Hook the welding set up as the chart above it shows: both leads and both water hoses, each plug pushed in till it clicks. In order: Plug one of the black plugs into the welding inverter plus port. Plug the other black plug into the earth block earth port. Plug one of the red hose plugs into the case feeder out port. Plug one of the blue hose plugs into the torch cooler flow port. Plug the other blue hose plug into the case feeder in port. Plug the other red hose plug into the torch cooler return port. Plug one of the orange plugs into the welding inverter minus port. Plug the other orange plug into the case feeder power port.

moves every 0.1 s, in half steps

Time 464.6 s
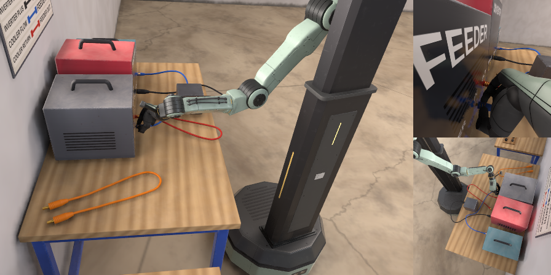C538 R445719541448585494488500599000t518542628i524570632m508554575r486552567e559675552

R481500493
hold
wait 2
R481500493
hold
hold
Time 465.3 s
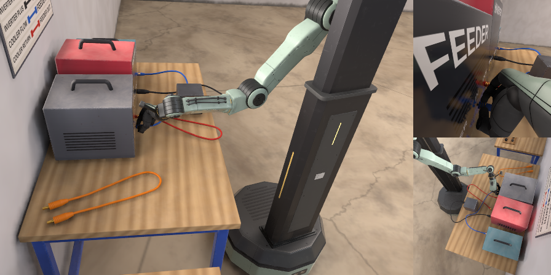C538 R445719541448585494488500599000t518543627i524570631m508554575r486552567e559674551

hold
R481500493500500500500t507521488i505476484
R479500491500502500500t507522488i505475484
R478500490498504501500
R481500490498504501500i505475484
R482500492500502500500
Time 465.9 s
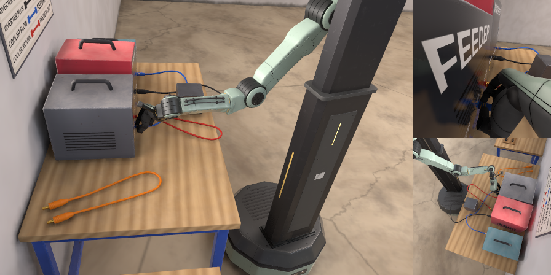C538 R443719540447585495491500600000t517543627i525570632m508554575r486552567e557672550

R481500490
R479500491
R478500493
R477500491
hold
